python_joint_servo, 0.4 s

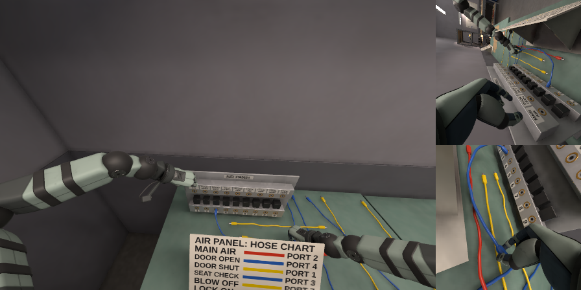R joints 101 56 26 103 1 11 -90, 458 -296 859, 1 -9 -100, 82 57 -4, 3, tips 11 27 105, 13 48 106, 5 38 53, -9 36 47. L joints 118 60 69 116 39 -11 -126, 506 161 1134, 50 0 -86, -1 100 0, 16, tips 12 -19 104, 13 -60 106, 5 -36 62, -9 -34 55. Torso joints 842. Base. Camera 142 9 1593, 81 9 -58, 11 -99 0
right.servo_j([1.763, 0.977, 0.460, 1.802, 0.014, 0.195, -1.567])
right.gripper.move(0.003)
right.move_thumb(0.011, 0.027, 0.105)
right.move_index(0.013, 0.048, 0.106)
right.move_middle(0.005, 0.038, 0.053)
right.move_ring(-0.009, 0.036, 0.047)
left.servo_j([2.056, 1.041, 1.199, 2.016, 0.686, -0.191, -2.192])
left.gripper.move(0.016)
left.move_thumb(0.012, -0.019, 0.104)
left.move_index(0.013, -0.060, 0.106)
left.move_middle(0.005, -0.036, 0.062)
left.move_ring(-0.009, -0.034, 0.055)
torso.move(0.842)
base.move(0.000, 0.000, 0.000)

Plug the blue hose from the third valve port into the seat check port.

right.servo_j([1.833, 0.956, 0.440, 1.782, 0.042, 0.110, -1.642])
right.gripper.move(0.000)
right.move_thumb(0.014, 0.044, 0.099)
right.move_index(0.016, 0.031, 0.099)
left.move_thumb(0.012, -0.020, 0.104)
left.move_middle(0.005, -0.037, 0.062)
